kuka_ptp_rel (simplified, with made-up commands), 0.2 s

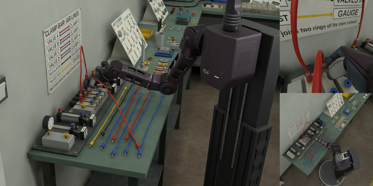R joints 0 24 36 98 5 -65 76, 426 -534 95, 64 3 -77, -2 -100 -5, 1, tips 14 30 104, 13 50 105, 5 38 52, -8 36 47, -17 32 46. Torso joints 770. Base. Camera 1131 990 924, -50 -74 -45, -84 55 3

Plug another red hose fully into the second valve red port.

PTP_REL {A1 -0.03, A2 -0.02, A3 0.01, A4 0.11, A5 -0.01, A6 -0.05, A7 0.01}
GRIP(0.1)
